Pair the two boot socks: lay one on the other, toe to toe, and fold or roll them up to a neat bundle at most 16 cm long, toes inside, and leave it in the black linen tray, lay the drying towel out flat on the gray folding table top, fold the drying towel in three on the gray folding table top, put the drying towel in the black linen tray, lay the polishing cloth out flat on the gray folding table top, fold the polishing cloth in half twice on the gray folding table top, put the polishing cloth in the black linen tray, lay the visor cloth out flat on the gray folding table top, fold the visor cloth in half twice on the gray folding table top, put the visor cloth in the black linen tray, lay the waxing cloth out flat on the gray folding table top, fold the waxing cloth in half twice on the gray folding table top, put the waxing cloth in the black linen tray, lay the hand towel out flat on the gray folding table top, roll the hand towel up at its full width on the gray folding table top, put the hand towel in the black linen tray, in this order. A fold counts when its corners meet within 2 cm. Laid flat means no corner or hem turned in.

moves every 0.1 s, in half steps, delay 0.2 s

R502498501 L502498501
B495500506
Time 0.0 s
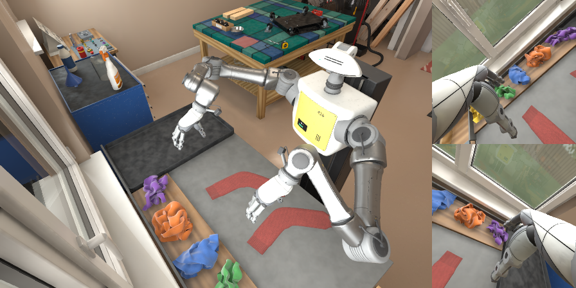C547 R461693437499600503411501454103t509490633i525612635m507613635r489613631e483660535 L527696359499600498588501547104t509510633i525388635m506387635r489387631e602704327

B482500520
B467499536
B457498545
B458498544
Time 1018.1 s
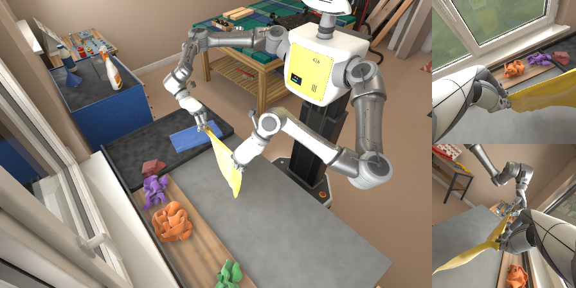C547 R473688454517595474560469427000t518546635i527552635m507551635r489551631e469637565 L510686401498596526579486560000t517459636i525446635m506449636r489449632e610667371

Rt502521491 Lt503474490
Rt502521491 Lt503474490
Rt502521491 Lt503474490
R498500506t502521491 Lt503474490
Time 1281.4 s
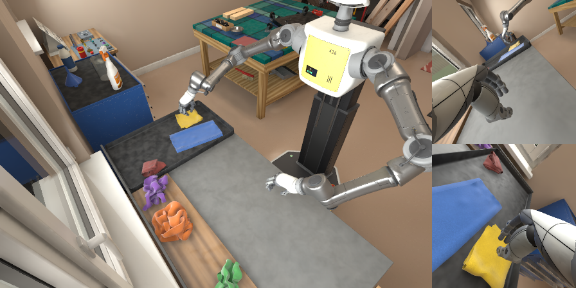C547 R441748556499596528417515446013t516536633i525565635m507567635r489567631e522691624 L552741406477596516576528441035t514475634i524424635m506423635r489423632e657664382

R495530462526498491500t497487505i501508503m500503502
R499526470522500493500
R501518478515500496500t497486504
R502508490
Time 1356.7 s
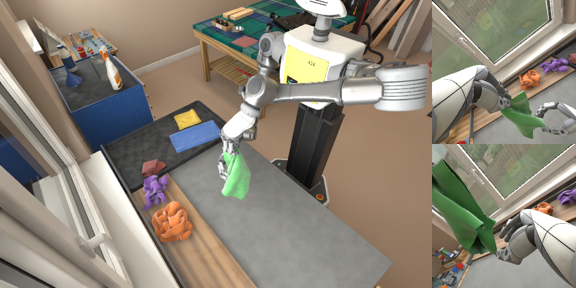C547 R506717407543527414411500455025t515530634i525572635m506571635r489572631e538736540 L502661397499600498580502560000t517458635i525445636m506447636r489449631e602592374

Lt502479492
R503498500 Lt502479492
R505500493 Lt502479492
R509502484 Lt502479492
R513506478 Lt502479492
R514508473 Lt502479492
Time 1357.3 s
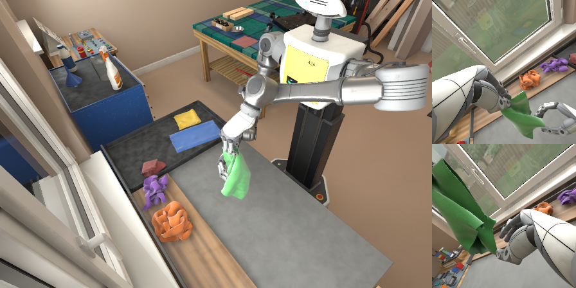C547 R506717407543527414411500455025t515530634i525572635m506571635r489572631e538735539 L502661397499600498580502560000t517458635i525445636m506447636r489449631e602592374

R515508472 Lt502479492
R513506475 Lt502479492
R511504481 Lt502479492
R507500490 Lt502479492
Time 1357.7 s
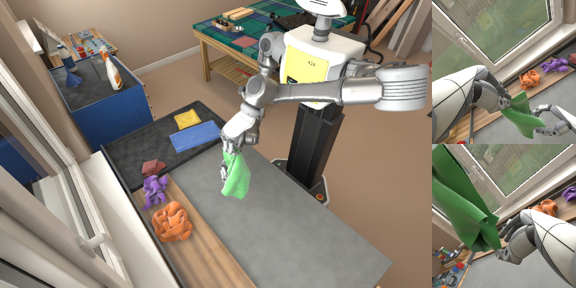C547 R509719401543527414411500455025t515530634i525572635m506571635r489572631e541735534 L502661397499600498580502560000t517458635i525445636m506447636r489449631e602592374

Lt502479492
Lt502479492
Lt502479492
Rr500499500 Lt502479492
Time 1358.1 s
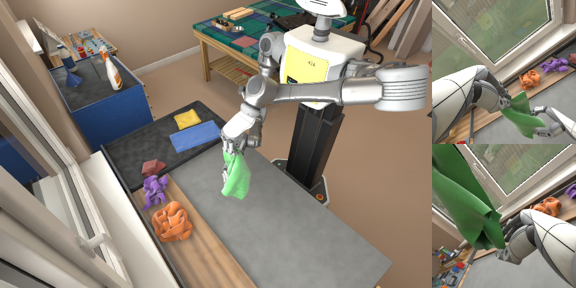C547 R511720398543527414411500455025t515530634i525572635m506571635r489572631e543735531 L502661397499600498580502560000t517458635i525445636m506447636r489449631e602592374

Rt501504500i500497500m500496500r500496500 Lt502479492
Rt501505500i500496500m500495500r500495500 Lt502479492
Rt501505500i500496500m500495500r500495500 Lt502479492
Rt501504500i500496500m500495500r500495500 Lt502479492
Rt501504500i500496500m500495500r500495500 Lt502479492
Rt501504500i500496500m500495500r500495500 Lt502479492
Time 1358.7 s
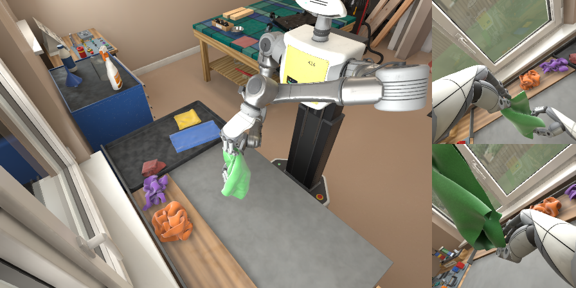C547 R510720398543527414411500455017t516534634i525568635m506567635r489567631e543735531 L502661397499600498580502560000t517458635i525445636m506447636r489449631e602592374

Rt501504500i500495500m500495500r500495500 Lt502479492
Rt501504500i500495500m500495500r500494500 Lt502479492
Rt501504500i500495500m500495500r500494500 Lt502479492
Rt501504500i500495500m500494500r500494500 Lt502479492
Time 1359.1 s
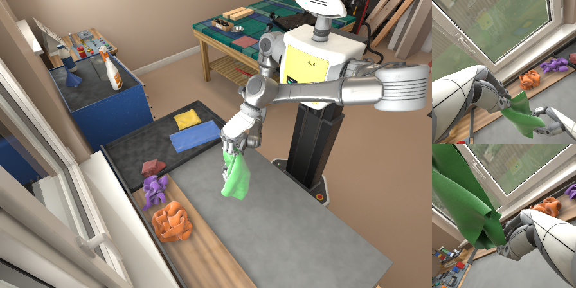C547 R510720398543527414411500455007t517539634i525563635m506561636r489561632e543735531 L502661397499600498580502560000t517458635i525445636m506447636r489449631e602592374

Rt501504500i500495500m500494500r500494500 Lt502479492
Rt501504500i500494500m500494500 Lt502479492
Rt501506500i500493499 Lt502479492
Rt501504499i499496499 Lt502479492
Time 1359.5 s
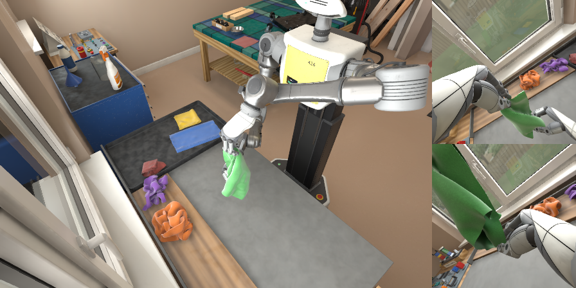C547 R510720398543527414411500455000t517541635i525558636m507555636r489554632e543735531 L502661397499600498580502560000t517458635i525445636m506447636r489449631e602592374

Rt501511497i498494498m500495497 Lt502479492
Rt502516495i498491497m499494496 Lt502479492
Rt502517495i498492497 Lt502479492
Rt502517495m499494497 Lt502479492
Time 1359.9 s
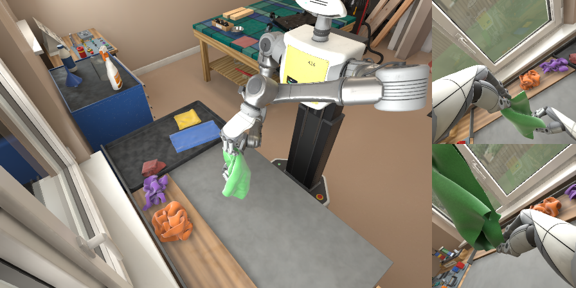C547 R510720398543527414411500455000t517540636i525555636m507554637r489551632e543735531 L502661397499600498580502560000t517458635i525445636m506447636r489449631e602592374

Rt502516495 Lt502479492
Rt502516495 Lt502479492
Rt502516495 Lt502479492
Rt502516495 Lt502479492
Rt502516495 Lt502479492
Rt502516495 Lt502479492
Rt502516495 Lt502479492
Rt503521492i497488495m499492496 Lt502479492
Rt503525490i497486494m499491495 Lt502479492
Rt503525490 Lt502479492
Rt503525490i497485494 Lt502479492
Rt503525490 Lt502479492
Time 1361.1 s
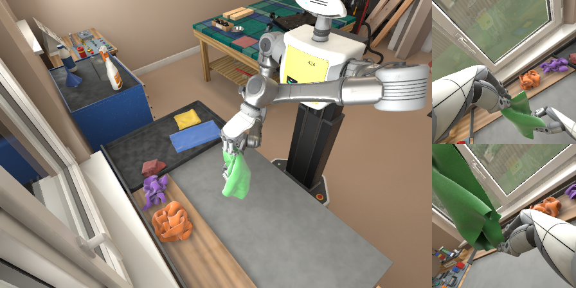C547 R510720398543527414411500455000t517542635i526556636m507554637r489551632e543735531 L502661397499600498580502560000t517458635i525445636m506447636r489449631e602592374

Rt503524491 Lt502479492
Rt503523491i494487495 Lt502479492
Rt503523491i494487495 Lt502479492
Rt503523491 Lt502479492
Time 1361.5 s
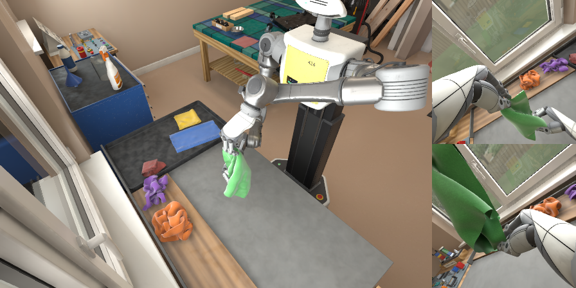C547 R510720398543527414411500455000t517544635i528555636m507554637r489551632e543735531 L502661397499600498580502560000t517458635i525445636m506447636r489449631e602592374

Rt503523491i497485494 Lt502479492
Rt503523491 Lt502479492
Rt503523491 Lt502479492
Rt503522491 Lt502479492
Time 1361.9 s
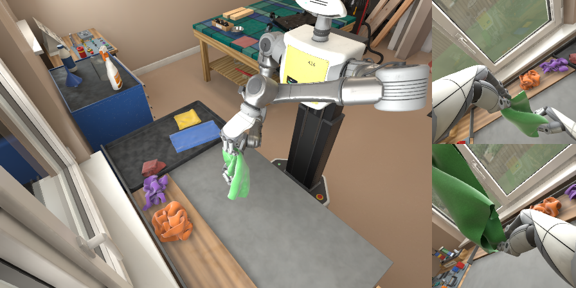C547 R510720398543527414411500455000t517544635i526555636m507553637r489551632e543735531 L502661397499600498580502560000t517458635i525445636m506447636r489449631e602592374

Rt502522491 Lt502479492
Rt502522491 Lt502479492
Rt502522491 Lt502479492
Rt502522491 Lt502479492
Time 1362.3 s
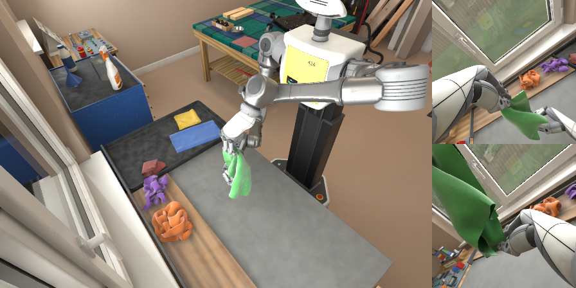C547 R510720398543527414411500455000t517544635i527555636m507553637r489551632e543735531 L502661397499600498580502560000t517458635i525445636m506447636r489449631e602592374

Rt502522491 Lt502479492
Rt502522491 Lt502479492
Rt502522491 Lt502479492
Rt502522491 Lt502479492
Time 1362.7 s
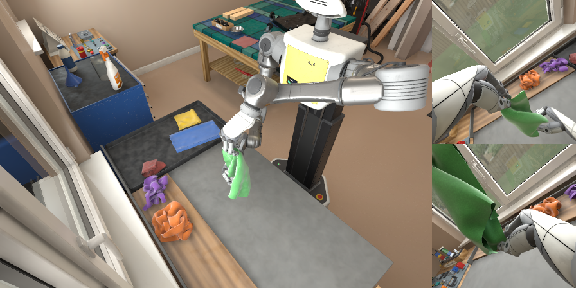C547 R510720398543527414411500455000t517544635i527555636m507553637r489551632e543735531 L502661397499600498580502560000t517458635i525445636m506447636r489449631e602592374

Rt502522491 Lt502479492
Rt502522491 Lt502479492
Rt502522491 Lt502479492
Rt502522491 Lt502479492
Rt502522491 Lt502479492
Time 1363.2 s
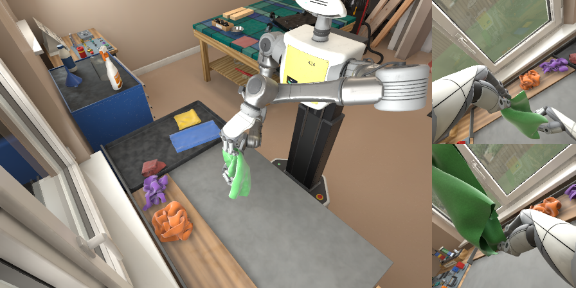C547 R510720398543527414411500455000t517544635i527555636m507553637r489551632e543735531 L502661397499600498580502560000t517458635i525445636m506447636r489449631e602592374

Rt502522491 Lt502479492
R495496511503498502500t502522491 L500500503t502479492
R487492522508498503500t502522491e463496518 L502502504t502479492
R478484538514498508500t502522491e431490535 L501506506t502479492
R470476553519496511500t502522491e397478550 L503510507t502479492
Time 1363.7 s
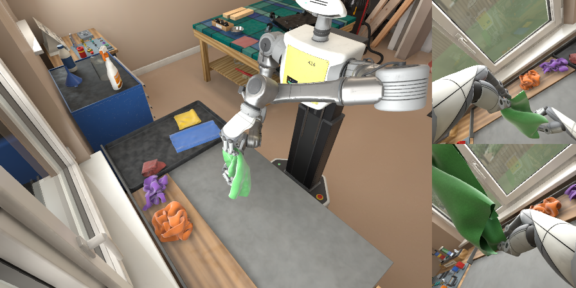C547 R510720398543528414411500455000t517544635i527555636m507553637r489551632e542735532 L502661397499600498580502560000t517458635i525445636m506447636r489449631e602592374

R467470557524496512500t502522491e386468552 L503514507t502479492
R466466555524496512500t502522491i495487495 L503516507t502479492
R469466551524496512500t502522491 L504516505t502479492
R472464546524494512500t502522491 L507514505t502479492
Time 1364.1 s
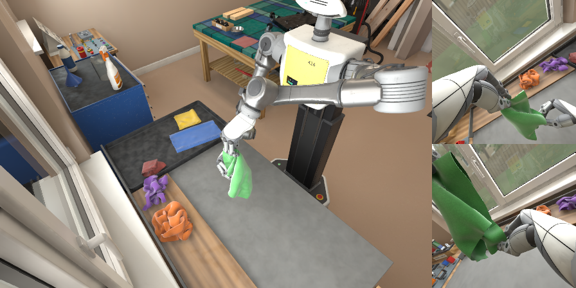C547 R504716408542541419412500453000t517544635i527555636m507553636r489551632e525731540 L502664397499600498580502560000t517458635i525445636m506447636r489449631e602593373

R475460543525494513500t503522491 L507514505t502479492
R475458539527494514500t503523491 L507516505t502479492
R477454536527494517500t503523491 L507518505t502479492e494506498
R479448534527494517500t503523491 L508518503t502479492
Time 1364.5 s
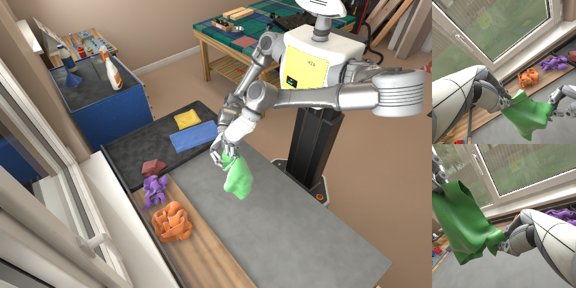C547 R497710418540558429413500451000t517544635i527555636m507553636r489551632e508723546 L503667398499600498580502560000t517458635i525445636m506447636r489449631e601595373

R480444532528494515500t503523491e418426491 L508518503t502479492
R483442532528494515500t503523491 L508520503t502479492
R487442530527492517500t503523491 L509520501t502479492
R489442526527492517500t503523491 L512518501t502479492
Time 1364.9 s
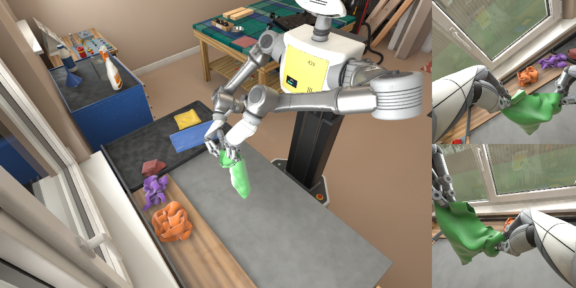C547 R492701426534575443415500448000t517544635i527555636m507553636r489551632e492711545 L504672398499600498580502560000t517458635i525445636m506447636r489449631e601597372

R491444523527494517500t503523491e437412478 L513516502t502479492
R492444521527494517500t503523491 L512514504t502479492
R493444520527494517500t503523491 L512516504t502479492
R495444518527494517500t503523491 L512516504t502479492
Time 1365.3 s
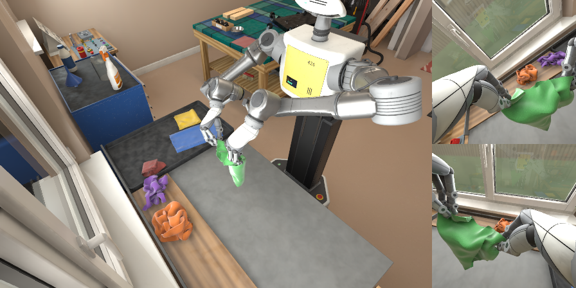C547 R489690432526588460417500444000t517544635i527555636m507553636r489551632e479694541 L506676398499600498580502560000t517458635i525445636m506447636r489449631e601599371

R498452513524496514500t503523491e468422473 L510514502t502479492
R500462507518496510500t503523491e474430482 L508510503t502479492
R501476506510498507500t503523491 L505504503t502479492
Rt503523491 Lt502479492
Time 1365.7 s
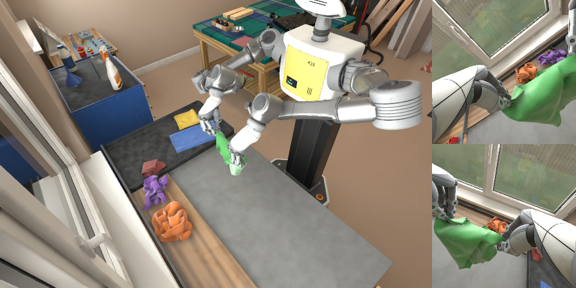C547 R487680436516596478419500441000t517544635i527555636m506553636r489551632e471678535 L508679399499600498580502560000t517458635i525445636m506447636r489449631e602601369

Rt503523491 Lt502479492
Rt503523491 Lt502479492
Rt503523491 Lt502479492
Rt503523491 Lt502479492
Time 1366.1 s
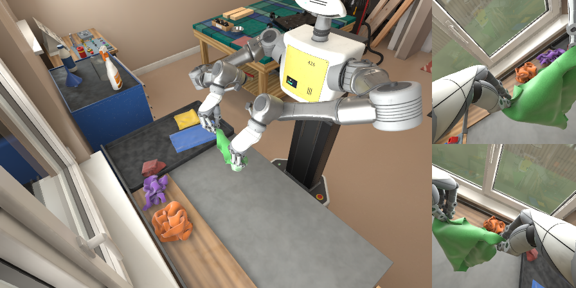C547 R486677437513598483419500441000t517544635i527555636m506553636r489551632e469672534 L508680399499600498580502560000t517458635i525445636m506447636r489449631e602602369

R502498501t503523491 Lt502479492
R503500500t503523491 Lt502479492
Rt503523491 Lt502479492
Rt503523491 Lt502479492
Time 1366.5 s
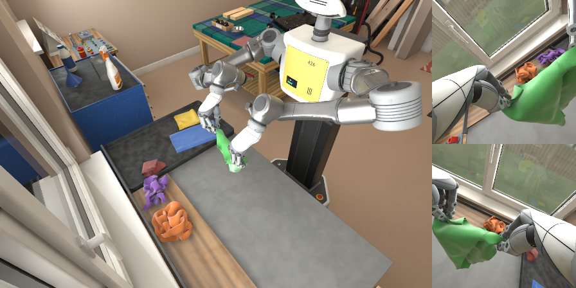C547 R486678437513598483419500441000t517544635i527555636m506553636r489551632e469672534 L508680399499600498580502560000t517458635i525445636m506447636r489449631e602602369

Rt503523491 Lt502479492
Rt503523491 Lt502479492
Rt503523491 Lt502479492
Rt503523491 Lt502479492
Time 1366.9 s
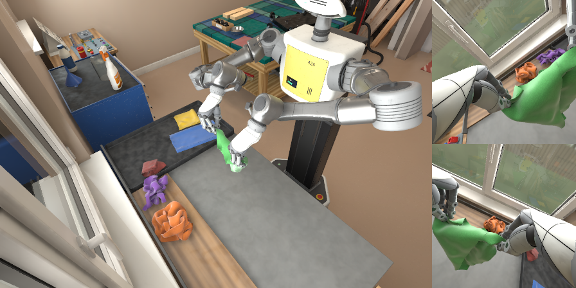C547 R487678437513598483419500441000t517544635i527555636m506553636r489551632e469672533 L508680399499600498580502560000t517458635i525445636m506447636r489449631e602602369

R502494501502498501500t503523491e494486501 L503500502t502484494i499508497m500503497r500496501
R502488501505498503500t503523491e490470500 Lt499499498i500495500m501490500r500491500
R500482503507500505500t503523491e489458495 L504498501t498513499i500483501m501477502r500480502
R499476504510500507500t503523491e487450491 L504496501t497518500i500482500m500483500r500479500
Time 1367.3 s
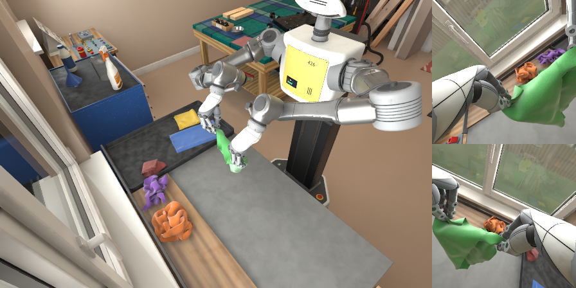C547 R487678437513598483420500440000t517544635i527555636m506553636r489551632e469671534 L508680399499600498580502560000t517458635i525445636m506447636r489448631e602602369

R499472504511500508500t503523491e486446488 Lt497517500i500482499m499487498
R500472503511500508500t503523491e490446486 L504498501t499508500i500492499m499495498r500492499
R502470501511500508500t503523491e492446487 L506496499i500497499
R503472502510500507500t503523491e494446484 L508496499
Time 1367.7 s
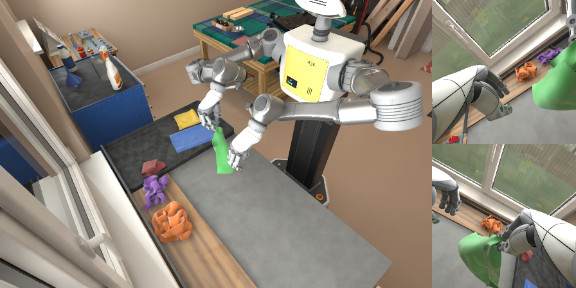C547 R486674437508599490420501440000t517544635i527555636m506552636r489551632e466661532 L509680399499600498580502560030t515473634i525426636m507427636r489426632e602602369

R503472502510500507500t503523491e496448485 L513494495
R503472500510500507500t503523491e498450482 L516488492
R503474500508500506500t503523491e499452487 L514486490
R502482501507500505500t503523491e500460490 L513490492
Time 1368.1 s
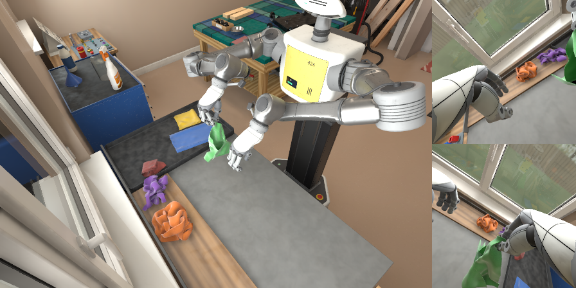C547 R486668438503600497420501441000t517544635i527555636m506552636r489551632e465650529 L510680398499600498580502560035t514475634i525424635m506424635r489423631e604602369

R502486501t503523491 L506490495
R500496503502500501500t503523491
Rt503523491
Rt503523491
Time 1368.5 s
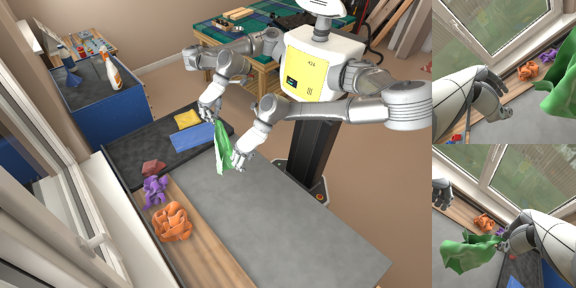C547 R486665437500600502420501441000t517544635i527555636m506552636r489551632e465642527 L512678396499600498580502560035t514475634i525424635m506424635r489423631e608601368

Rt503523491
Rt503523491
Rt503523491
R502496504t503523491
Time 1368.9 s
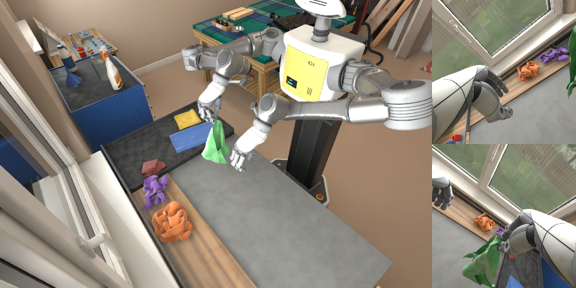C547 R486664437499600502419501441000t517544635i527555636m506552636r489551632e465641527 L512677396499600498580502560035t514475634i525424635m506424635r489423631e608601368

Rt503523491
Rt503523491
Rt503523491
Rt503523491
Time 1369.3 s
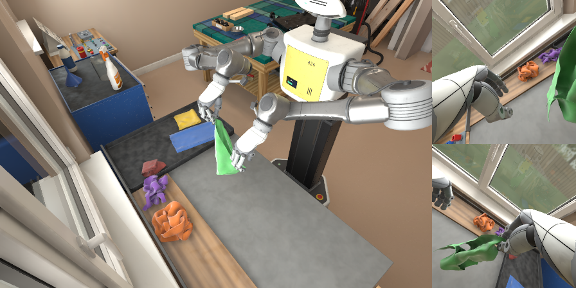C547 R486664437499600502419501441000t517544635i527555636m506552636r489551632e465641527 L512677396499600498580502560035t514475634i525424635m506424635r489423631e608601368

Rt503523491
Rt503523491 L506500499
Rt503523491 L518504488505500503500
Rt503523491 L532512471511500508500
